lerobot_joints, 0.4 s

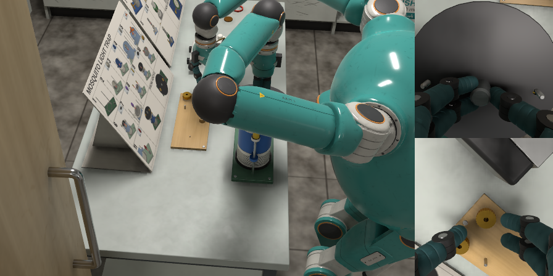R joints 113 54 -87 94 98 -79 -85, 532 -114 63, 0 0 -100, -85 52 0, 34, tips 0 -26 145, 12 25 147, -12 25 146. L joints 129 59 -70 128 -63 92 25, 325 78 217, 0 4 -100, 26 -96 -4, 8, tips 0 12 145, 12 -14 146, -12 -12 146. Torso joints 406. Base. Camera 102 1163 1140, 23 -68 -69, -95 -32 1
{"right_j1.pos": 113.4, "right_j2.pos": 53.7, "right_j3.pos": -87.4, "right_j4.pos": 93.6, "right_j5.pos": 97.6, "right_j6.pos": -78.8, "right_j7.pos": -85.1, "right_grip.pos": 27, "right_thumb_x.pos": 0.0, "right_thumb_y.pos": -26.2, "right_thumb_z.pos": 145.3, "right_index_x.pos": 11.5, "right_index_y.pos": 25.1, "right_index_z.pos": 146.7, "right_middle_x.pos": -11.5, "right_middle_y.pos": 25.0, "right_middle_z.pos": 146.3, "left_j1.pos": 129.0, "left_j2.pos": 58.8, "left_j3.pos": -70.3, "left_j4.pos": 128.3, "left_j5.pos": -63.2, "left_j6.pos": 91.8, "left_j7.pos": 24.5, "left_grip.pos": 6, "left_thumb_x.pos": 0.0, "left_thumb_y.pos": 12.3, "left_thumb_z.pos": 144.5, "left_index_x.pos": 11.5, "left_index_y.pos": -13.8, "left_index_z.pos": 145.9, "left_middle_x.pos": -11.5, "left_middle_y.pos": -11.8, "left_middle_z.pos": 145.8, "t1.pos": 405.9, "forward.pos": 0.0, "left.pos": 0.0, "turn_left.pos": 0.0}

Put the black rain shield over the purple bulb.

{"right_j1.pos": 110.7, "right_j2.pos": 52.3, "right_j3.pos": -88.1, "right_j4.pos": 92.9, "right_j5.pos": 95.1, "right_j6.pos": -76.6, "right_j7.pos": -84.8, "right_grip.pos": 27, "right_thumb_x.pos": 0.0, "right_thumb_y.pos": -26.3, "right_thumb_z.pos": 145.3, "right_index_x.pos": 11.5, "right_index_y.pos": 24.5, "right_index_z.pos": 146.6, "right_middle_x.pos": -11.5, "right_middle_y.pos": 25.1, "right_middle_z.pos": 146.2, "left_j1.pos": 129.6, "left_j2.pos": 59.0, "left_j3.pos": -69.8, "left_j4.pos": 127.7, "left_j5.pos": -62.3, "left_j6.pos": 92.4, "left_j7.pos": 24.7, "left_grip.pos": 10, "left_thumb_x.pos": 0.0, "left_thumb_y.pos": 15.3, "left_thumb_z.pos": 144.8, "left_index_x.pos": 11.5, "left_index_y.pos": -17.0, "left_index_z.pos": 146.2, "left_middle_x.pos": -11.5, "left_middle_y.pos": -15.0, "left_middle_z.pos": 146.0, "t1.pos": 405.8, "forward.pos": -0.1, "left.pos": -0.2, "turn_left.pos": 0.0}
